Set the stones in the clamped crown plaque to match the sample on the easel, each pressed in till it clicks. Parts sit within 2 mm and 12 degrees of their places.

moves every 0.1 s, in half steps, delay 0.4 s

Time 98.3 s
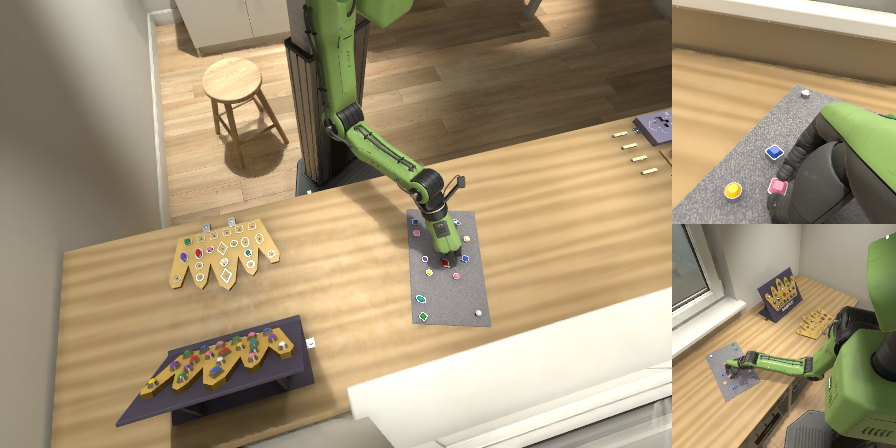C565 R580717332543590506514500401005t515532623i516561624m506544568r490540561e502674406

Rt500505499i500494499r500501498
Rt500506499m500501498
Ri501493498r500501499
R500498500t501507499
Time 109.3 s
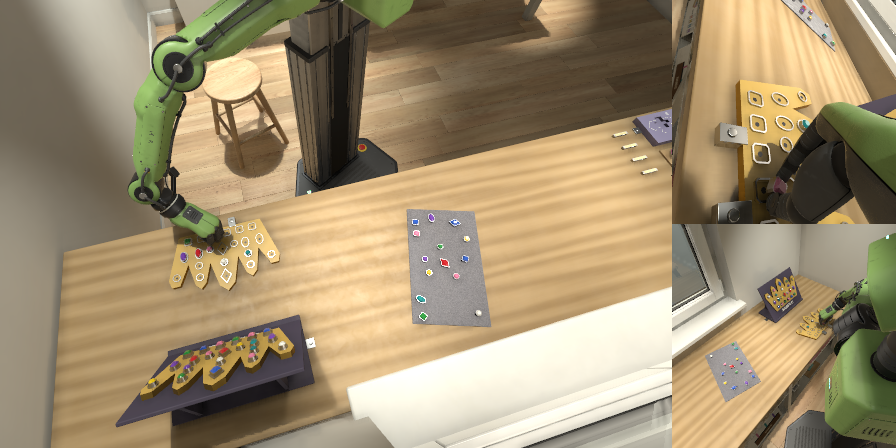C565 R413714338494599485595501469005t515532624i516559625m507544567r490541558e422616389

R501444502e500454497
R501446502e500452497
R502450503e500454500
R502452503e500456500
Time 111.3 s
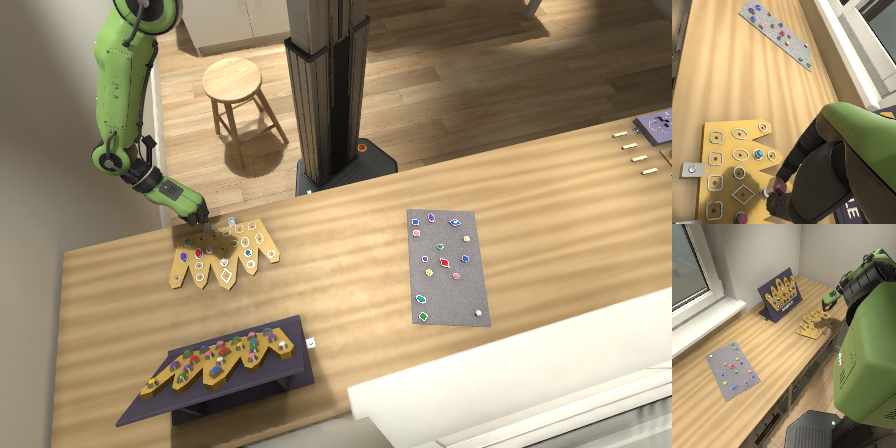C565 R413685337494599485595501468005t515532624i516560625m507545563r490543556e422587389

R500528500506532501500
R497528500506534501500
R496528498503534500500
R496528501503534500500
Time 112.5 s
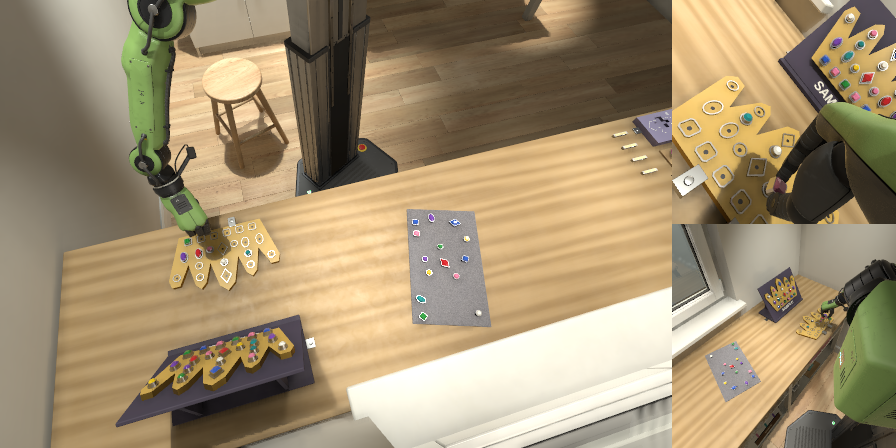C565 R411702338490600500551505414005t515532624i516560625m507545563r490543556e422596397

R500518503502528499500
R500514503502524499500
R498510501500516500500
R500504500500508500500
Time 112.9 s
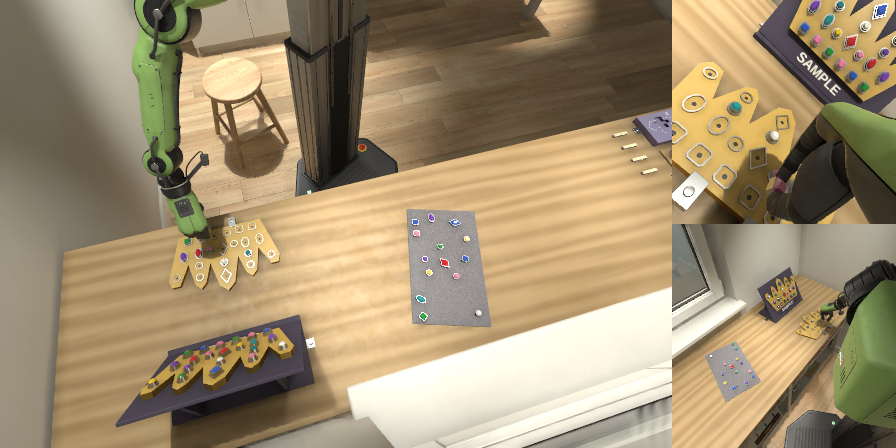C565 R410706339491600503532506406005t515532624i516560625m507545563r490543556e423599399

hold
hold
R500500500
R500502500
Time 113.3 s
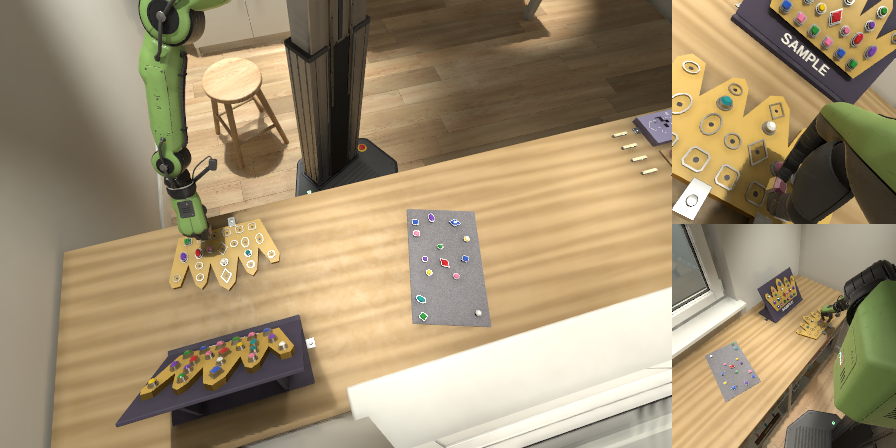C565 R410708339492600505520506402005t515532624i516560625m507545563r490543556e423600400

R505512504498494501500
R509522506495488504500
R506524505495490504500
R503520500497496502500
R501516502497500502500
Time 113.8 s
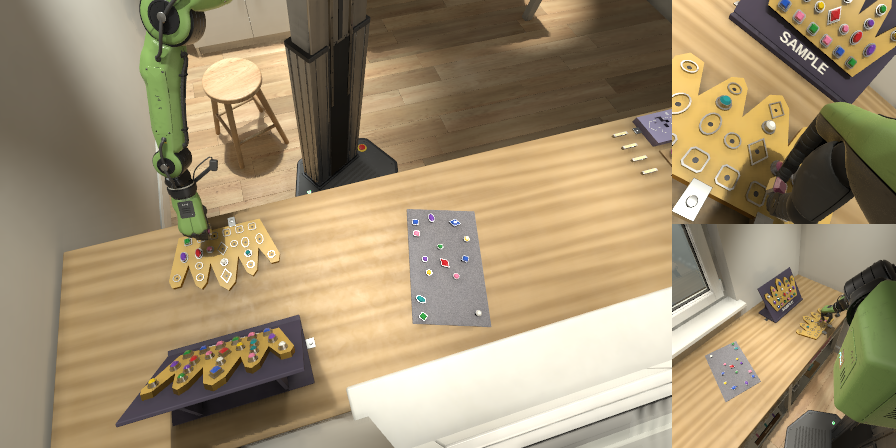C565 R411710339491600504522505403005t515532624i516560625m507545563r490543556e424601400

R500512500
R501508502498502501500
R501508502
R500506500500500503500
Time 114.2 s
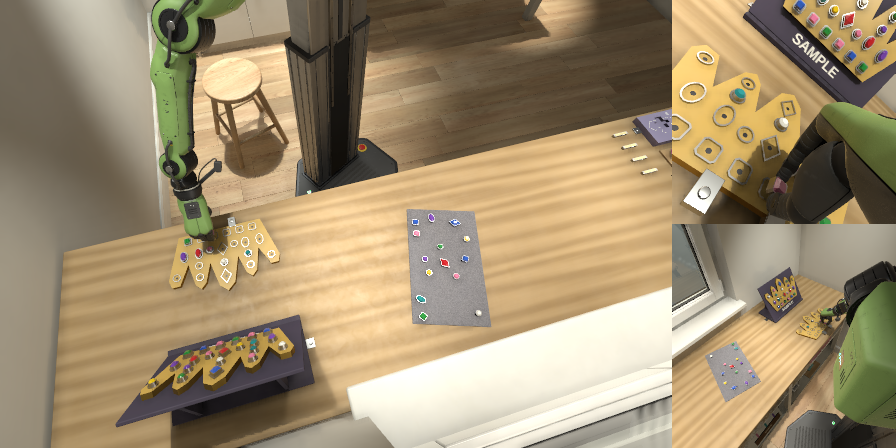C565 R411714340489599500525503403005t515532624i516560625m507545563r490543556e426607402

R500508500
hold
Rt502511497i501493498
hold
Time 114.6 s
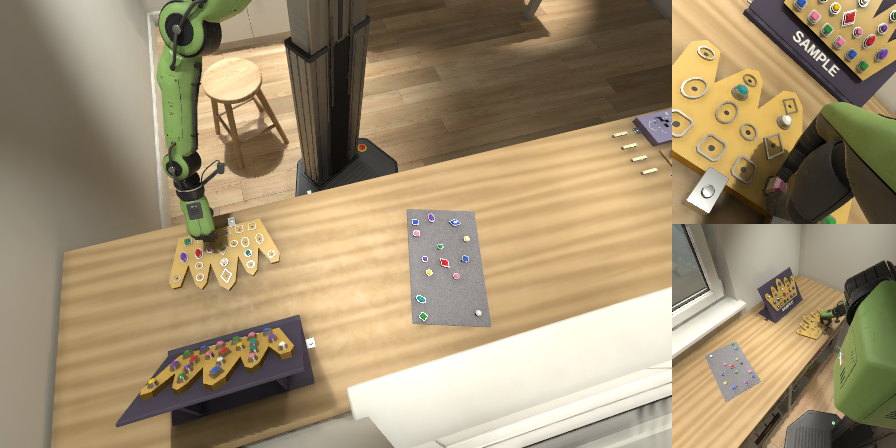C565 R412715340488599499525502403005t515532624i516559625m507545563r490543556e428609402

hold
R498504501t502512497i501492498
R498502501t502509498i501494499
R498502501502500499500t500503499i500498499
Rt499500500i500501500
Rt500498500i500503500
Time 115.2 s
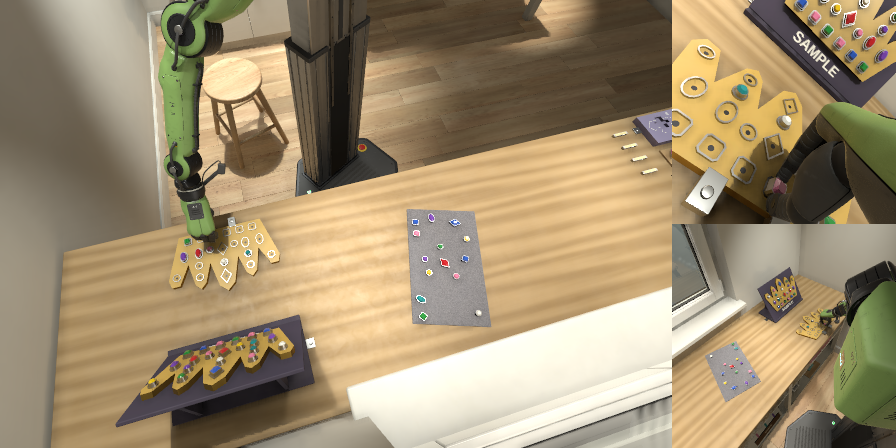C565 R412715340488599499525502403005t515532624i516558625m507545563r490543556e428609402

Rt500497500i500504500
hold
Ri499503500
Rt499497500
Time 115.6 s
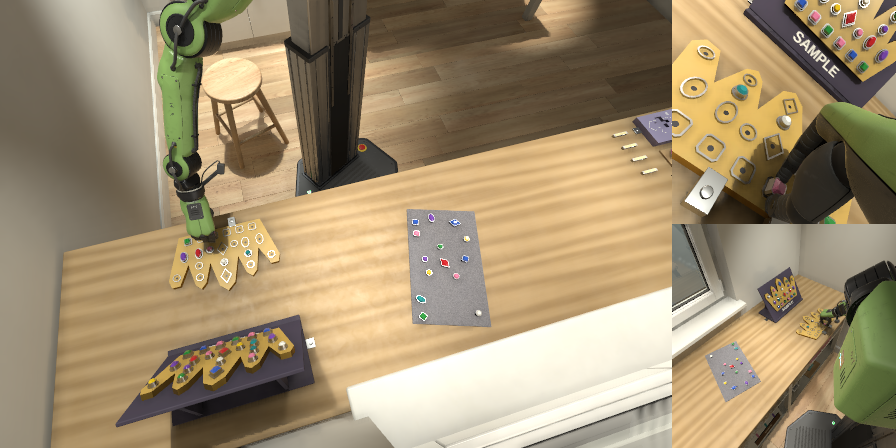C565 R412715339488599499525502403007t516530625i516559625m507545563r490543556e428609402

Ri499503501
R498494501502500499500t499499500
R498486501503500498500
R499480498505498496500t500501500i500502500m500500502r500499502
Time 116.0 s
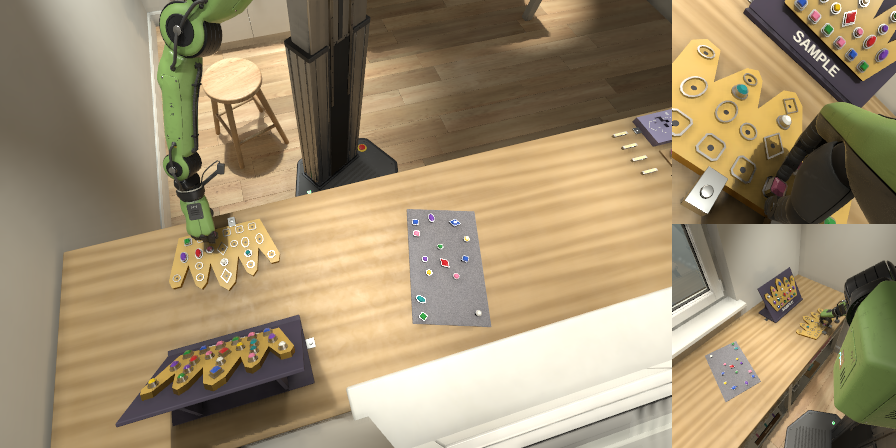C565 R412715340488599499525502403011t516528624i516561624m507545563r490543556e428609402

R500480500504498495500m500499505r500499505
R500488500502498496500i500501500m500497506r500499505
Ri500501500m500500505r500499506
Rm500500504r500499505
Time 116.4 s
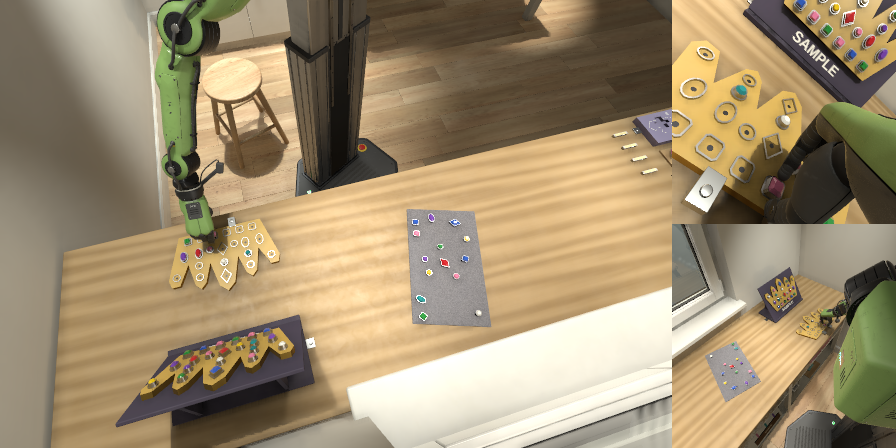C565 R411712340490599501525504403013t515527624i515564625m507545563r490543556e426606402

Rt500504500i500497500m499501506r500499504
Rt500505500
Rt500505500i500496500
Rt500504500i500496500m500500501
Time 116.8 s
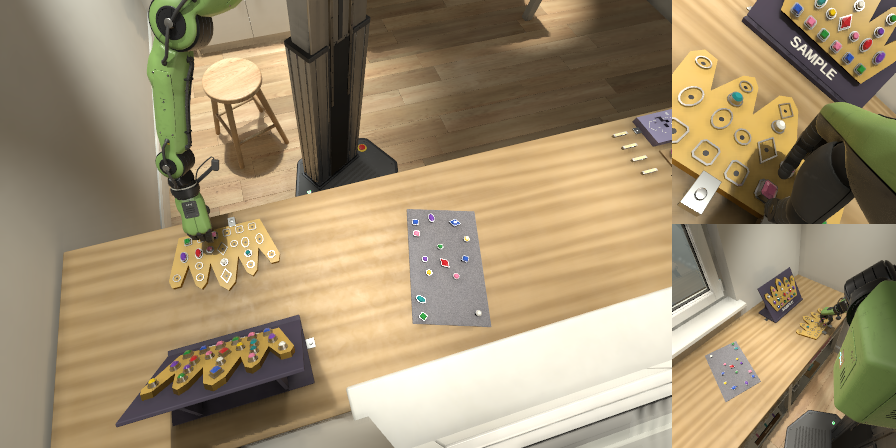C565 R411711340491600501526504403012t515527624i515566625m507543569r490541563e425604401

Rt500504500i500496500
Rt500504500i500496500
Rt500504500i501496500
Rt500504500i501496500
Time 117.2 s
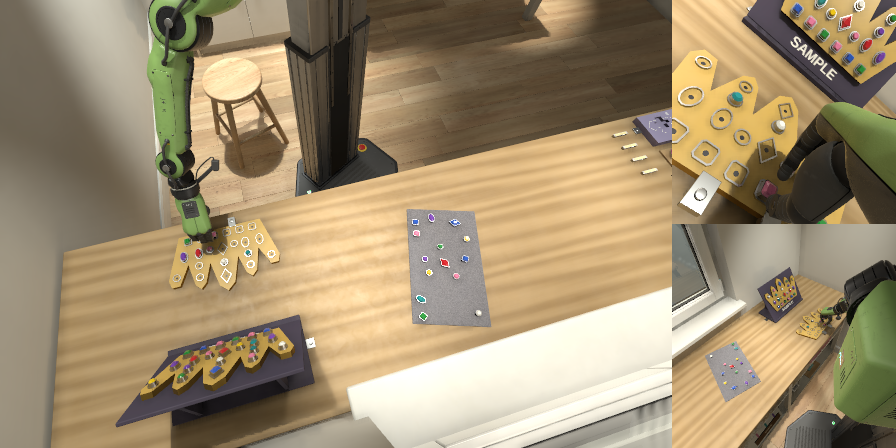C565 R411711340491600501526504403005t515533624i516561625m506544574r490541566e425604401

Rt500504500i501496500
Rt500504500i500496500
Rt500504500i500496500
R503502500t500503499i500497499
